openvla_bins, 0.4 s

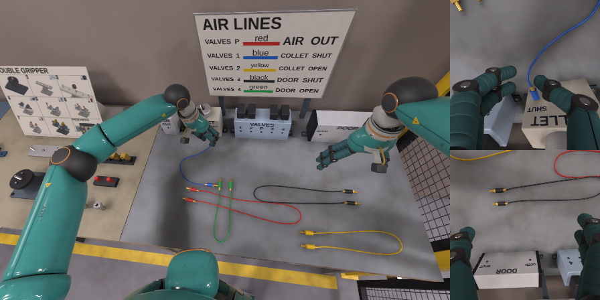R 327 37 558, 8 52 85, -99 -6 14, 126, tips 0 -75 146, 12 74 147, -12 74 147. L -64 -38 784, 29 45 85, -85 -28 44, 22, tips 0 20 145, 12 -19 147, -12 -19 146. Base. Camera 732, -8 -53 -85

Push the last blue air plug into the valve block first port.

128 128 128 128 128 128 255 128 128 128 128 128 128 128 128 128 126 148 118 136 150 178 44 128 128 128 128 128 128 128 128 128 128 128 128
